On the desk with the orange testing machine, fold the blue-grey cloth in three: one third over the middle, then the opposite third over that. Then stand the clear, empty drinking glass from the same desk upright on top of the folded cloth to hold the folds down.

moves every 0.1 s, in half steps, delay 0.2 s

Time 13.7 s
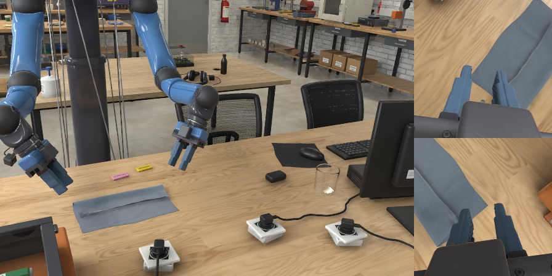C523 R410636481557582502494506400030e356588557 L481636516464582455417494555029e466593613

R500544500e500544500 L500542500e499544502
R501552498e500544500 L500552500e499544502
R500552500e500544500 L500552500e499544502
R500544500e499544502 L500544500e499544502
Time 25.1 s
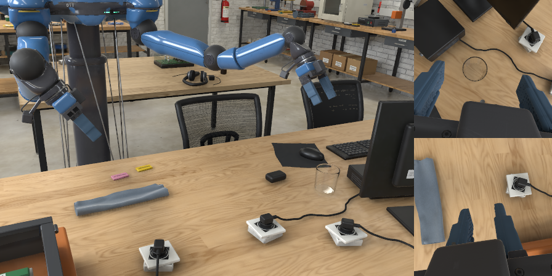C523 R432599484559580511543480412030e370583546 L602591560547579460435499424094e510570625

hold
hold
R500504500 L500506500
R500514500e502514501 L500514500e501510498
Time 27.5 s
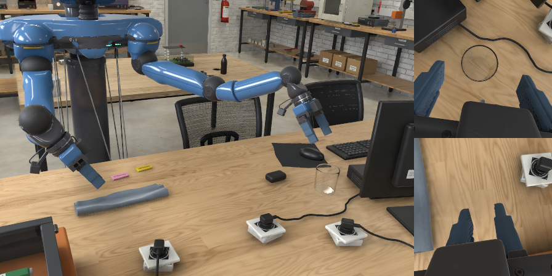C523 R432635483559580511543480412030e370619546 L602627559547578460435500424094e510606625

R500532500e501534498 L500532500e500532500
R500536500e502538501 L500536500e500536500
R500534500e502536501 L500536500e500536500
R499532502e502534501 L499532502e501534498
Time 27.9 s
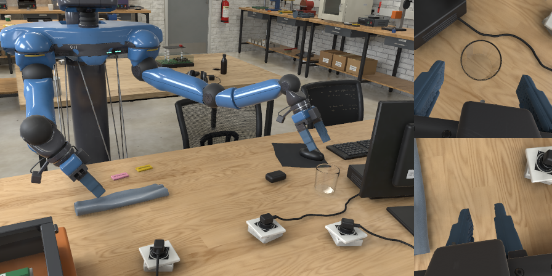C523 R432642484559580511543480412030e370626546 L602634560547578460435500424094e510613625

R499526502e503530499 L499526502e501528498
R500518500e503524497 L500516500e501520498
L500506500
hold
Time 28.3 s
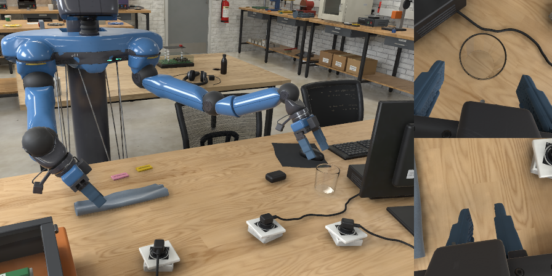C523 R432649484559580511543480412030e370633546 L602641560547578460435500424094e510620625

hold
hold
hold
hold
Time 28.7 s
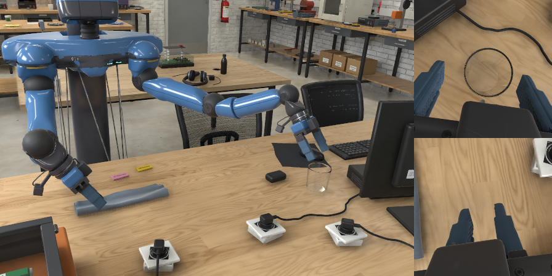C523 R432649484559580511543480412030e370633546 L602641560547578460435500424094e510620625

L484506497497500497500
L467512495493500491500
L462524492489500489500
L467530490489500489500
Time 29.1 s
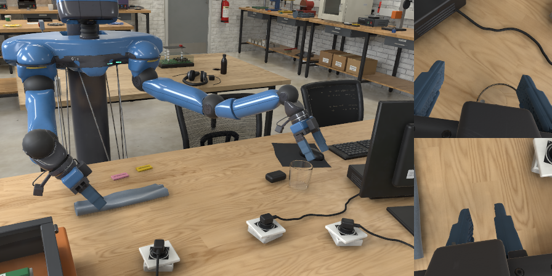C523 R432649483559580511543480412030e370633546 L599642559549577459435500424094e508630625

L485538489
L503540488
L512542488
L515560491
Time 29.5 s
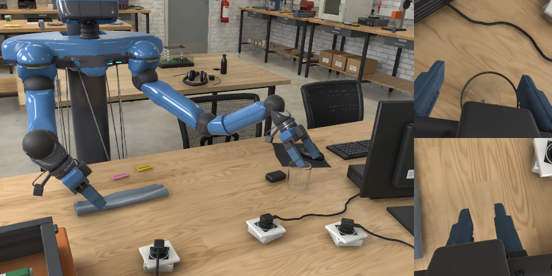C523 R432649483559580511543480412030e370633546 L595648557554571454435500424094e504641625

L517550492
L514548497
R504502500 L513550499
hold
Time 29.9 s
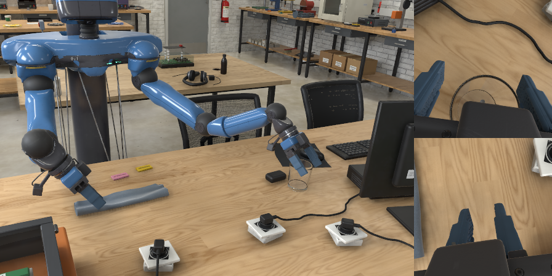C523 R431649484560580511543479412030e370633546 L596653554553570452435497424094e504641625

R508506497501500503500
L513548506
hold
L512546507
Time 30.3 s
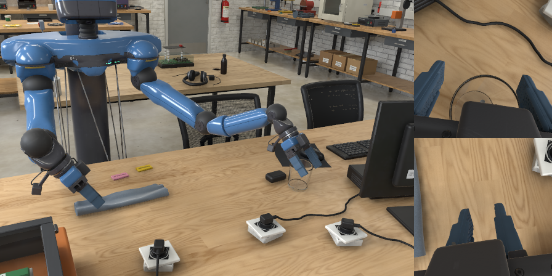C523 R431649484559580511543480412030e370633546 L596654553552570451435496424094e505640625

R508504497 L511538505
L507528503
L504520502
L503512499
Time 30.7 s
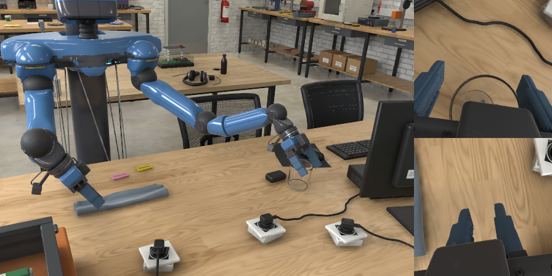C523 R431649484559580511543480412030e370633546 L596654554552570452435496424094e505640625

R504500500 L503506499506498496500
L502500501
L501496503
L499492502
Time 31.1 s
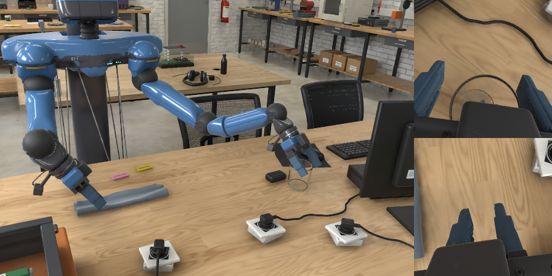C523 R432649484559580511543480412030e370633546 L596653554553571454435499424094e504640624

L495482502
L493478501
hold
L497496501
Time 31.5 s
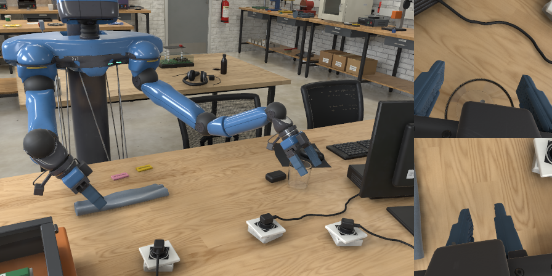C523 R432649484559580511543480412030e370633546 L595651554554571454436500423094e504640624

R500502500 L499500502
hold
L499500502
L485506509502500501500
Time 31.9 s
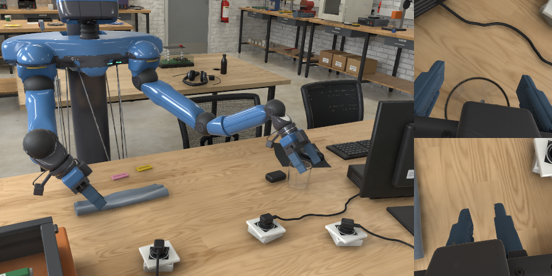C523 R432649484559580511543480412030e370633546 L595650554554571455436500423094e504640624

L473516517505500504500
L478528515504500506500
L487534510504500506500
L492536508505500504500
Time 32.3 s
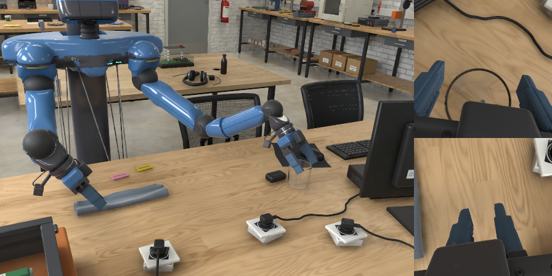C523 R432650484559580511543480412030e370633546 L591653556553573456436500423094e502645625

L494532504503500503500
L495520502
hold
hold
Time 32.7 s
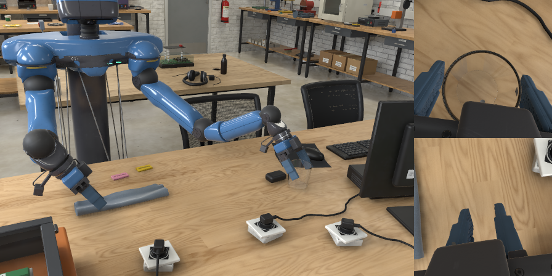C523 R432650484559580511543480412030e370633546 L589660557550576458436500423094e501648625

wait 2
L500500500500500500460
L500500500500500500460
L500498500500500500460
hold
L500498500500500500460
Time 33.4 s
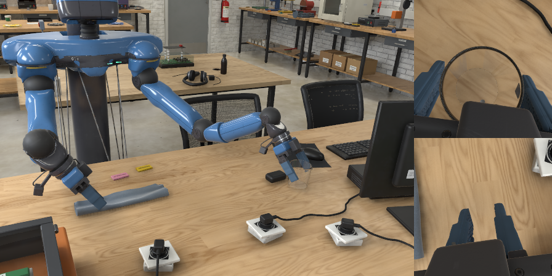C523 R432650484559580511543480412030e370633546 L589660557550576458436500423092e501648625

L500500500500500500490
L500494500500500500490
L499482502500500500490
L499466502
L499452502
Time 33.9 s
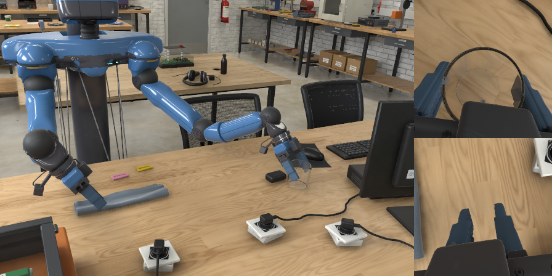C523 R432650483559580511543480412030e370633546 L589660557550576458436500423083e501647625

L499458502
L499478502
L500494500
hold
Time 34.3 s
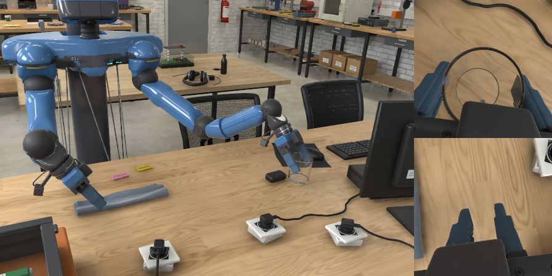C523 R432649484559580511543480412030e370633546 L589652557550576458436500423083e503643624

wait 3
L497496501
hold
hold
L499496502
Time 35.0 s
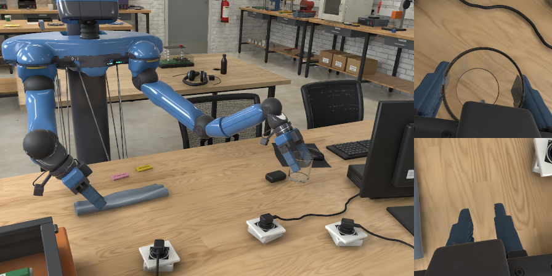C523 R432650483559580511543480412030e370633546 L589652557550576458436500423083e502643624

R499490502e500494500 L499490502e500492500
R499478502e500482500 L499476502e500480500
R499466502e500468500 L497462501e500466500
R497456501e500458500 L497454501e500458500
R497446501e501452498 L497446501e501452498
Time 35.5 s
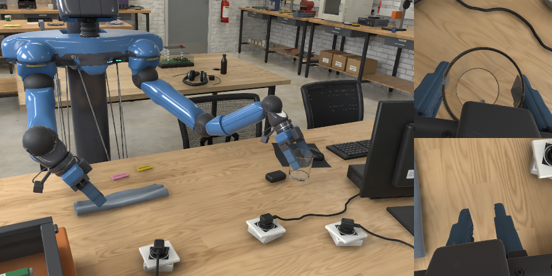C523 R432644484559580511543480412030e370629546 L589646557550576458436500423083e503639624

R498450499e501454498 L499448502e501454498
R500456500e500458500 L500454500e501458498
R500460500e500462500 L500458500e500460500
R499462502e500464500 L499460502e500462500
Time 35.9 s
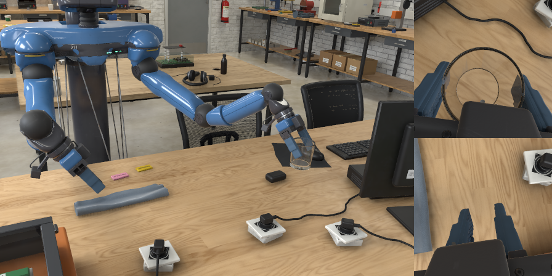C523 R432635483559580511543480412030e370619545 L589637557550576458436500423083e503629624

R499460502e500462500 L497458501e500462500
R499462502e500462500 L497460501e500462500
R499458502e500460500 L499456502e500458500
R498456499e500458500 L499454502e500458500
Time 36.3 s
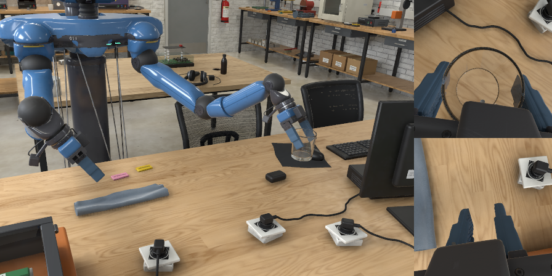C523 R432626484559580511543480412030e370610545 L589628557550576458436500423083e503620624

R498460499e500460500 L499458502e500460500
R499462502e500464500 L497462501e498462499
R499468502e499466502 L498468499e497464501
R499480502e499476502 L500478500e497474501
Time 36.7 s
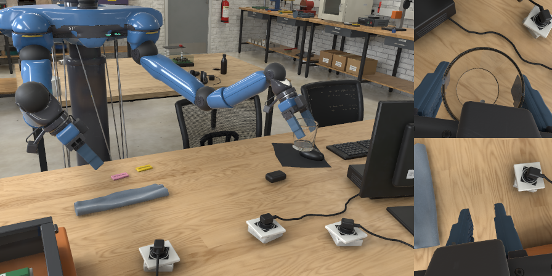C523 R432616484559580511543480412030e370601546 L589618557550576458436500423083e503611624

L499490502
hold
hold
hold
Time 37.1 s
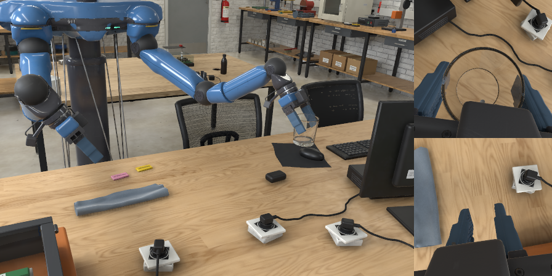C523 R432615484559580511543480412030e370598546 L589617557550576458436500423083e502608624

hold
L474500495500502500500
L446506490500506500500
R498498499 L422514484501508498500
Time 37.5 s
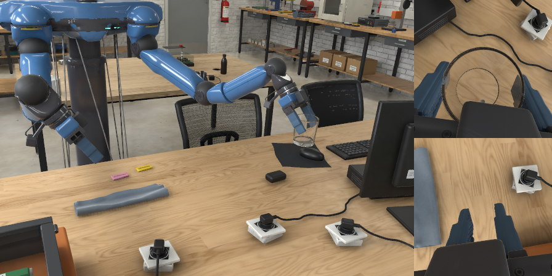C523 R432615484559580511543480412030e370598546 L587617557550576458435500424083e501610624

L407516480500508500500
L395518475500510500500
L395518477500510500500
L394518478500510500500
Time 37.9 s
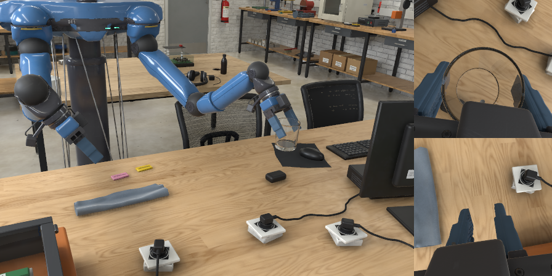C523 R432615483559580511543480412030e370598546 L568621552547575454430500428083e491623623

L395518477500510500500
L395520477500510500500
L395520477500512500500
L394518478500512500500
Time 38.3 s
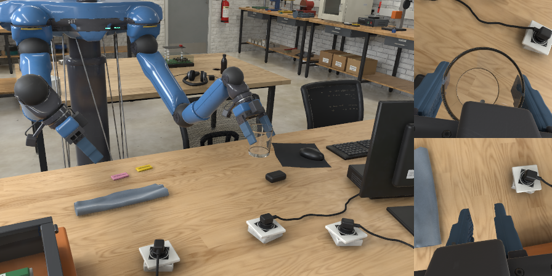C523 R432614484559580511543480412030e370598546 L545626547544575451425500434083e479633622

L394518478499510502500
L395518477501510503500
L395520477502510501500
L395518477500510500500
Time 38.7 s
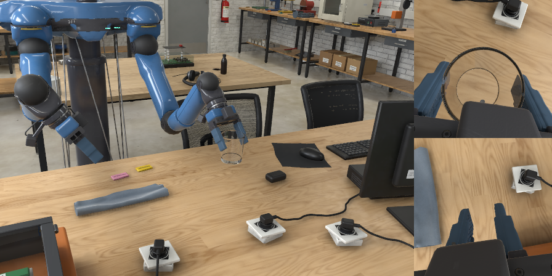C523 R432614484559580511543480412030e370598546 L521630542539576448420500440083e467641622

L394518478500510500500
L396518479500510500500
L397518477500510500500
L395518477500512500500
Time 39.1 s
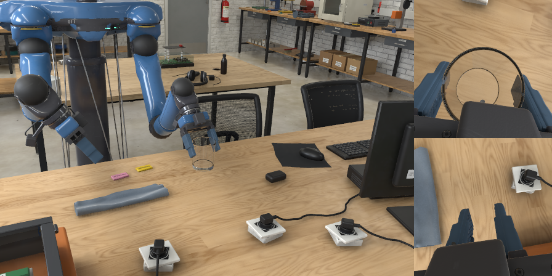C523 R432614483559580511543480412030e370598546 L498635537536576445416501446083e455646623

L396520479500512500500
L397518477497510501500
L397518477500510500500
L394518478500510500500
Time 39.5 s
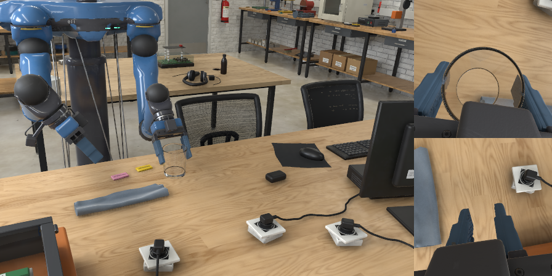C523 R432614483559580511543480412030e370598546 L475640532531575442412500453083e445649624

L396518479500510500500
L396518479500512500500
L400520479499510502500
L422532484499508502500
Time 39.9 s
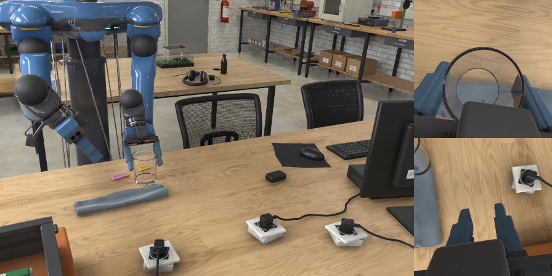C523 R432614483559580511543480412030e370598546 L451644527526576440408501461083e435650625

L446544490500506500500
L474548495
L494542499
L501534503
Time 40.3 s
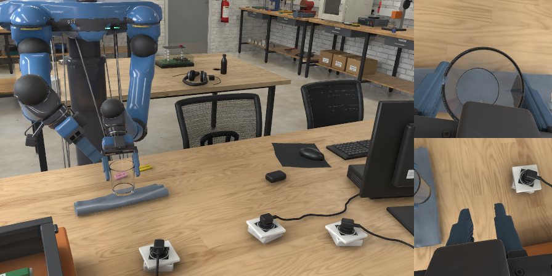C523 R432614483559580511543480412030e370598546 L438655524524576439407501464083e430651627

L501522503
L499510502
hold
hold
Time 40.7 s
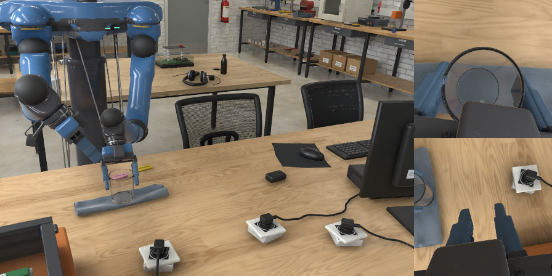C523 R432614483559580511543480412030e370598546 L438659524524575439407500464083e431653630

hold
hold
hold
L502498501
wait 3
L499500502500500500511
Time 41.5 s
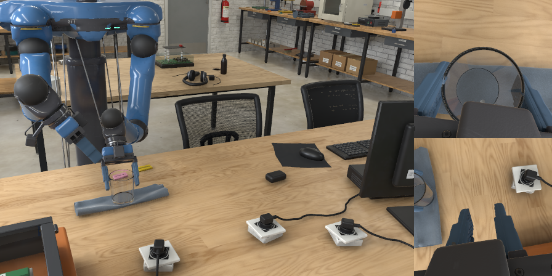C523 R432614483559580511543480412030e370598546 L438659524524576439407500464083e431653630

hold
hold
hold
hold
L500498500
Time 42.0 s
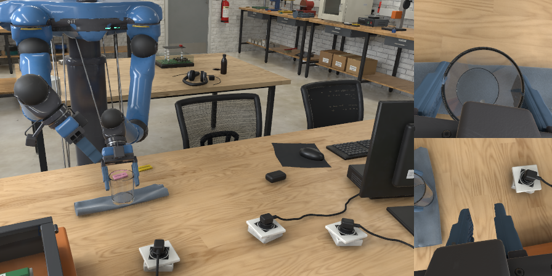C523 R432614484559580511543480412030e370598546 L438659524524576439407500464094e431653630

L498488504
L498470510
L496450515
L491432520
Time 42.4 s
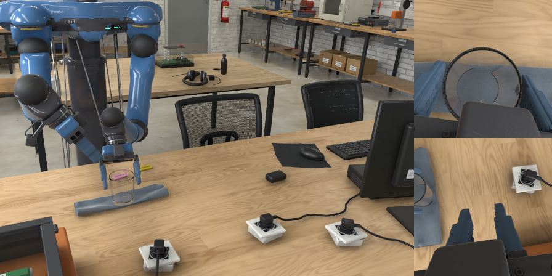C523 R432614483559580511543480412030e370598546 L438656525524576439407500464094e431653630

L492422523
L496420524
L514428528
L544440530
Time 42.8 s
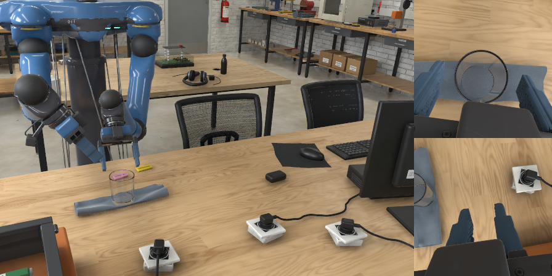C523 R432614484559580511543480412030e370598546 L437638531524575439407500464094e429650625

L566458528
L576474526
L569484523
L552490516
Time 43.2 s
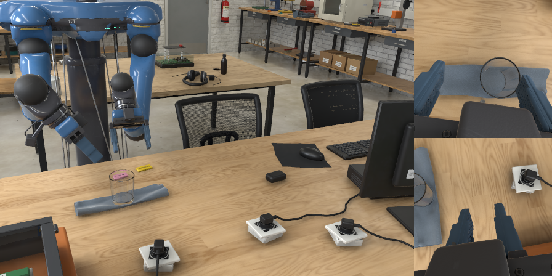C523 R432614484559580511543480412030e370598546 L450630536524575439407500464094e435648622

L531494509
L511496505
hold
hold
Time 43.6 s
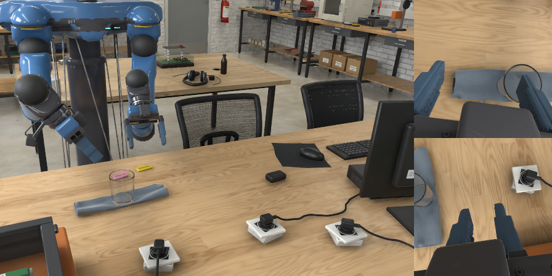C523 R432614484559580511543480412030e370598546 L457629539523576439407500464094e439648622

hold
hold
hold
hold
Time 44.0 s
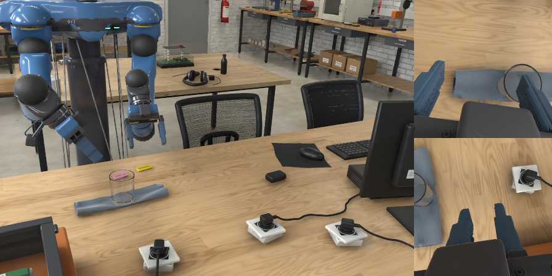C523 R432614484559580511543480412030e370598546 L457629539524576439407500464094e439648622

hold
hold
hold
hold
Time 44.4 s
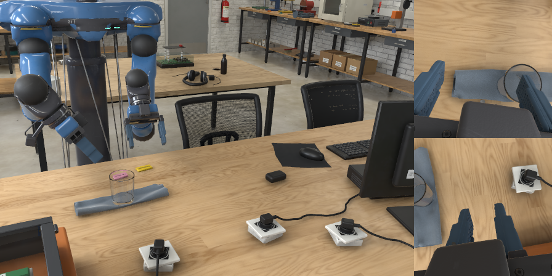C523 R432614484559580511543480412030e370598546 L457629539524576439407500464094e439648622

done
